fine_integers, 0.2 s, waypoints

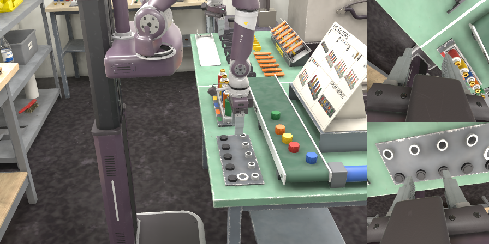R 325 -245 967, -1 1 -100, 1 -100 -1, 53. L 321 409 1111, 1 1 -100, 64 -77 0, 57. Base. Camera 112 -1519 1683, 2 88 -47, 100 -4 -4
32475,-24505,96689,-31325,-172,206,5258,32133,40902,111106,-29500,-10678,-119,5664,0,0,0

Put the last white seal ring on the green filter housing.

32148,-31168,94286,-31484,252,43,5258,32129,40911,111117,-29489,-10677,-149,5664,-31,2,0
